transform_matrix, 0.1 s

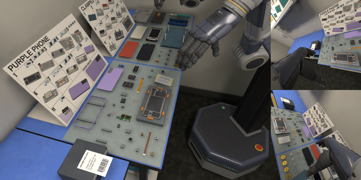R 426 -280 283, 0 0 -100, 100 0 0, 96, tips 15 -12 123, 21 106 124, 4 106 125, -13 107 122, -28 104 102. L 557 149 309, 0 0 -100, -100 0 0, 96, tips 15 12 123, 21 -106 124, 4 -106 125, -13 -107 122, -28 -104 102. Base. Camera 866 522 636, -22 -67 -71, -94 33 -3
right matrix: 0.000 1.000 -0.001 0.426 1.000 0.000 0.002 -0.280 0.002 -0.001 -1.000 0.283; gripper: 0.096; thumb: 0.015 -0.012 0.123; index: 0.021 0.106 0.124; middle: 0.004 0.106 0.125; ring: -0.013 0.107 0.122; little: -0.028 0.104 0.102
left matrix: 0.000 -1.000 -0.001 0.557 -1.000 0.000 0.002 0.149 -0.002 0.001 -1.000 0.309; gripper: 0.096; thumb: 0.015 0.012 0.123; index: 0.021 -0.106 0.124; middle: 0.004 -0.106 0.125; ring: -0.013 -0.107 0.122; little: -0.028 -0.104 0.102
base: 0.000 0.000 0.000

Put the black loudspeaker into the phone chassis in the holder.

right matrix: 0.000 1.000 -0.001 0.427 1.000 0.000 0.000 -0.280 0.000 -0.001 -1.000 0.283
left matrix: 0.000 -1.000 -0.001 0.558 -1.000 0.000 0.001 0.149 -0.001 0.001 -1.000 0.309
base: 0.025 0.052 -0.093
